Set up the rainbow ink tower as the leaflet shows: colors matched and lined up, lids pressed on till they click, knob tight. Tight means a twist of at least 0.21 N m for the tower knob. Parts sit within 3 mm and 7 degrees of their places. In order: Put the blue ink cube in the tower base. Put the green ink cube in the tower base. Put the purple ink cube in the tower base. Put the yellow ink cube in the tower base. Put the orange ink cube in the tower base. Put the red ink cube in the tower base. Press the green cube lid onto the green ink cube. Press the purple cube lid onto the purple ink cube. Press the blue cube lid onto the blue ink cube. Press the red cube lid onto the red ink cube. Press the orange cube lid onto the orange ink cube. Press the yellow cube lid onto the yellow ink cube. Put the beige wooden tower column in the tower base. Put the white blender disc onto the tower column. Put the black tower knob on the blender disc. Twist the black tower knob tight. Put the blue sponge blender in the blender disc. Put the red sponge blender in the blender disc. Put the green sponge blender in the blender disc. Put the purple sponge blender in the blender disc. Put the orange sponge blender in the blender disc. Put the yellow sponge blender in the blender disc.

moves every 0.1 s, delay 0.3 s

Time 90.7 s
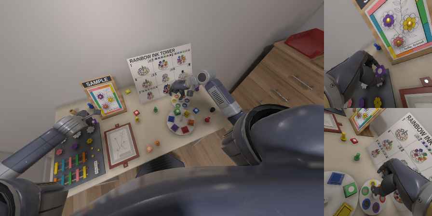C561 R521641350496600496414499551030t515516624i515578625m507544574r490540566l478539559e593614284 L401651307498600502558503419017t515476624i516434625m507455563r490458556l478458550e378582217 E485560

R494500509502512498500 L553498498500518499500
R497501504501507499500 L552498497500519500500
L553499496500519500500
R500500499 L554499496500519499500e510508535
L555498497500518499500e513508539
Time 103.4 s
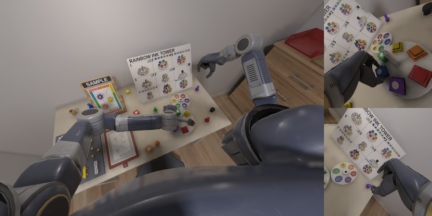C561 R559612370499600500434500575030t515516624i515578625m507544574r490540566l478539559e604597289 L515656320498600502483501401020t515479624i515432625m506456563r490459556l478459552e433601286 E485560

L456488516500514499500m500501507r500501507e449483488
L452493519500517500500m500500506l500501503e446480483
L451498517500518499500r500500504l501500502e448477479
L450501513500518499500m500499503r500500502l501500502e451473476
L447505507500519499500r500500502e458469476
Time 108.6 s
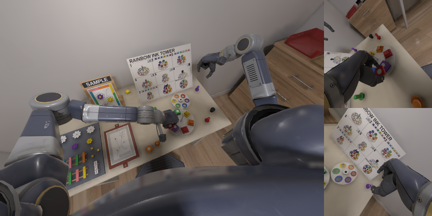C561 R559612370500600500434500575030t515516624i515578625m507544574r490540566l478539559e605597289 L516649302502600501409503458017t515477624i515434625m506455563r490458556l478458551e414581290 E485560

L521502510501502499500e521495507
L509504508501502499500e511498503
L501506503
L498504500
hold
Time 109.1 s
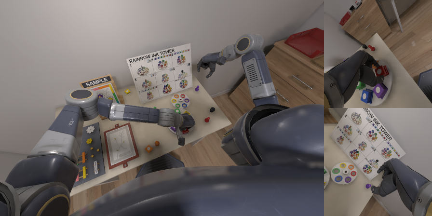C561 R559612370499600500434500575030t515516624i515578625m507544574r490540566l478539559e604597289 L535652300502600500406502465017t515477624i515434625m506455563r490458556l478458551e432583296 E485560

hold
hold
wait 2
L502504499501500502500
L504508499503500503500
L503510499
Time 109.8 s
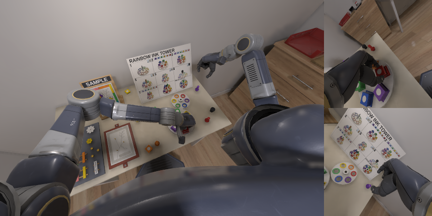C561 R559612370499600500434500575030t515516624i515578625m507544574r490540566l478539559e604597289 L536653301503600501406503466017t515477624i515434625m506455563r490458556l478458551e433584296 E485560

L501509499
hold
hold
hold
R496495493500498500500 L500503500t501486497i502511497r500499500
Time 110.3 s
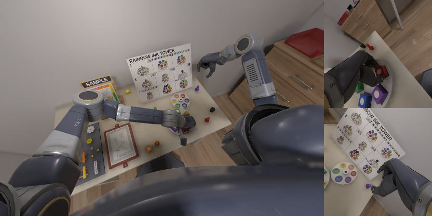C561 R559612370499600500434500575030t515516624i515578625m507544574r490540566l478539559e604597289 L537657302500600503406501466017t515477624i515435625m506455563r490458556l478458551e436586296 E485560

R492491485500495501500 Lt500495499i500504499
R486494474499491501500 L499502500t500501500i500499500r500501500
R480501466498488502500 L499500500t500502500i500497500r500501500
R476508460497485503500 L498491500500499500500t500502500i500496500
R475512457496483503500 L496481498500498500500t500503500i500496500
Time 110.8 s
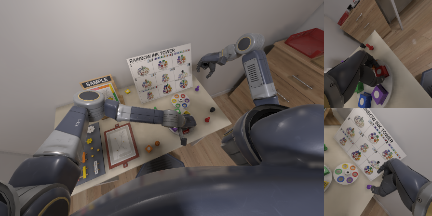C561 R557610367499600500431499572030t515516624i515578625m507544574r490540566l478539559e605597289 L537657302500600503406501466018t515478624i515435625m506455563r490457556l478458551e436586296 E485560

R473513457496482502500e495513487 L483476494500494500500t500506500i500491501m500501505r500500503l500502504e483491500
R471513459496482502500e494511489 L468476490500490500500t500504500m500502507r500501503l500501503e470495495
R471513461496482502500e493512492 L456480490500486500500m500502507r500501507l501502505e460500488
R473512462496481502500e492511495 L450484492499483500500i500498500m500500506l501501502e456503483
R473512464496481502500e492510498 L447487496499482500500i500499500m500500505l500500502e454502479
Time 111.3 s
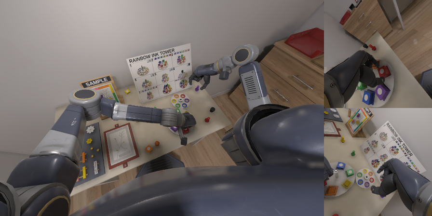C561 R545615345496600494413499550030t515516624i515578625m507544574r490540566l478539559e602605281 L534651301500600503408501462026t515482625i515428625m506455564r490458557l478458551e432583296 E485560

R471512466496482502500e491508502 L446489500499482500500i500499500r500500502l500500502e454500475
R471511465495482501500e490507504 L448492501499481501500r500500502e458500472
R471510465495482500500e490506506 L450495501499481501500r500500502e462500470
R471511466496482500500e489506509 L451496500499481500500l500500502e464498467
R471511468496482501500e488505512 L450496499499482500500
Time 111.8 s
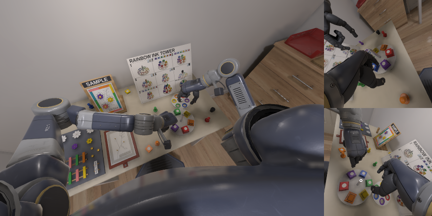C561 R530622325496599485401499517030t515516624i515578625m507544574r490540566l478539559e599610279 L507641298500600502424502436030t515485624i515423626m506457574r490459564l478460556e408584285 E485560

R469511469495482500500 L449496498499482501500
R468511470495482500500 L448496498499481501500l501500501
R468513471496482500500 L446496498500482500500e469487449
R468516471496482499500 L444497497500483500500l501501501e472481445
R467517469496483499500 L447499496499484500500e479480447
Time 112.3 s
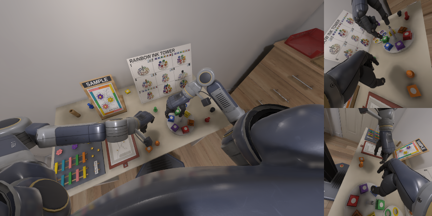C561 R515628306503597476402499482030t515516624i515578625m507544574r490540566l478539559e592614284 L480639298500600500451500413030t515485624i515422626m506457574r490459566l478460559e388583265 E485560

R466517468496483499500 L454502495499486500500e486483452
R467520468497482499500 L466504495500491500500e493487463
R468523469497482499500 L479504496500495501500
R472526472497484498500 L490503498500498501500
R477528477497487499500
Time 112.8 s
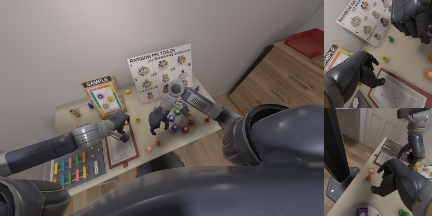C561 R497637289515595471414498450030t515516624i515578625m507544574r490540566l478539559e579615296 L451638296501600500481500402030t515485624i515422626m506457574r490460566l479461560e376574235 E485560

R485528484498490499500
R492526491499492500500
R497519495500495500500
R499512497500498500500
R500506499
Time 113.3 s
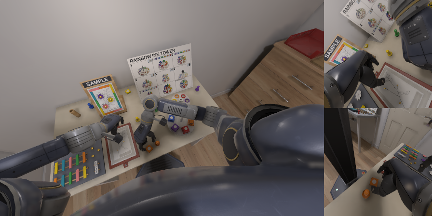C561 R484652275527592472431498427030t515516624i515578625m507544574r490540566l478539559e561617303 L446640295500600500485500401030t515485624i515422626m506457574r490460566l479461560e375572228 E485560

hold
hold
hold
hold
hold
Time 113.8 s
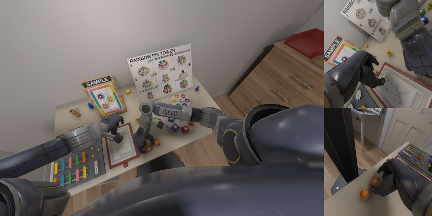C561 R483658274528592473435498424030t515516624i515578625m507544574r490540566l478539559e559618302 L446640295500600500485500401030t515485624i515422626m506457574r490460566l479461560e375572229 E485560

hold
R502499500 L502499500
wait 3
R501509499t500505500i500495500e500499501
R501517499
R501516499i500495500 L501500499
R501511499t500503500i500495500
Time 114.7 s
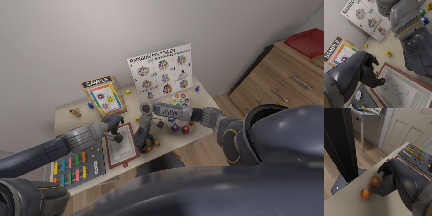C561 R483658274528592473435498424030t515516624i515578625m507544574r490540566l478539559e559618302 L446640295500600500485500401030t515485624i515422626m506457574r490460566l479461560e375573229 E485560

R501505500t500503500i500495500
Ri500495500
Rt499503501i500495500
Rt499503500i500495500
Rt499504500i500497500
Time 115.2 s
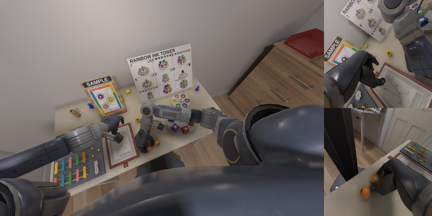C561 R483664274528592473435498424021t516521624i515570625m507544574r490540566l478539559e559618301 L446640295500600500485500401030t515485624i515422626m506457574r490460566l479461560e375573229 E485560

Rt499506499i501494498r500500499
R501501499t500512497i502488496m500500497r500500497l501501498
R501494499t500518496i503483495
R501483500500502501500m500500497r500500497l501501497
R505470503500506501500t500512497i501489497m500500497r500500497
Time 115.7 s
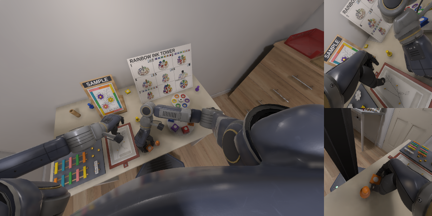C561 R483664275529592473435498424018t516522624i515566625m507544574r490540566l478539559e559618301 L446640295500600500485500401030t515485624i515422626m506457574r490460566l479461560e375573229 E485560

R511463507500510500500t501507499i500494499m500500497l501500498
R521463513499513500500m500500497r500500497l500500498e527496495
R530466519499515500500t501510498i501491498m500500497l500500498e535496490
R538473524500517500500t501511498i501489497m500500497r500501497l500500498
R543480526500517499500t501513497i502487496m500500497r500501497l500501498
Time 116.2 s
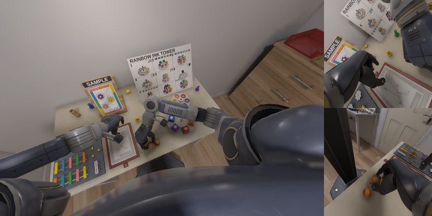C561 R486650277525592470427498432018t515522624i515566626m507544569r490540561l479540555e563618301 L446640295500600500485500401030t515485624i515422626m506457574r490460566l479461560e375573229 E485560

R545486525499517499500t501514497i502486496m500500497l500501498
R545491525500517499500t502516496i503484495m500501498r500501498l500501498
R544494525500517500500t502517496m500501498e529496469
R544497524500517500500r500501499l500501499e527493471
R545500523500518499500r500501499e530486473
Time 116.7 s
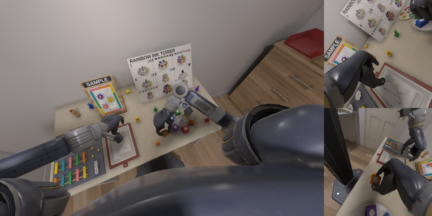C561 R507638291513592463409497460017t516523624i515565625m507544564r490541557l478541552e584617289 L446640295500600500485500401030t515485624i515422626m506457574r490460566l479461560e375573229 E485560

R546502523500518499500e526485474
R546506523500517499500t501512498i501489497e516491474
R543510523500516500500t500507499i500493498e509496477
R536517521500514500500
R529524516500512500500
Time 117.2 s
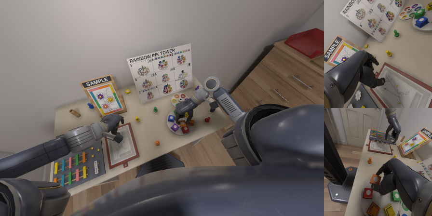C561 R531638305500592461400497493017t516523624i516565625m507545563r490543556l478542551e600612272 L446640295500600500485500401030t515485624i515422626m506457574r490460566l479461560e375572229 E485560

R518526509500509499500t501510498i501492498
R509523502500506499500t501508498i501493498
R504517499t501510498i501492498
R502512499501502500500t500507499i501493499
Rm500500501
